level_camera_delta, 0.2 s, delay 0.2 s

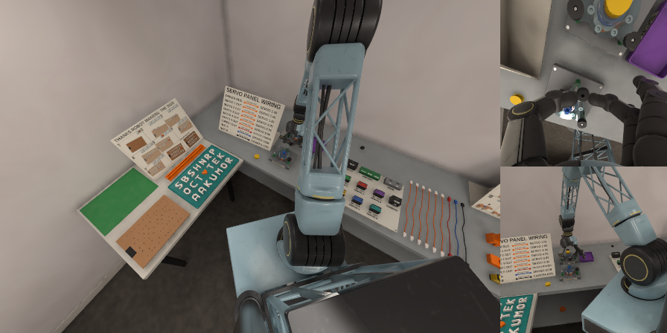R 257 773 697, 0 100 0, 98 0 -21, 16, tips 0 -22 158, 30 95 176, 0 17 160, -30 94 176. Base. Camera 872, 0 83 56, 100 0 0

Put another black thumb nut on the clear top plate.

R486509503500500501485t500507497i500501500m500490495r500500500 B500500500
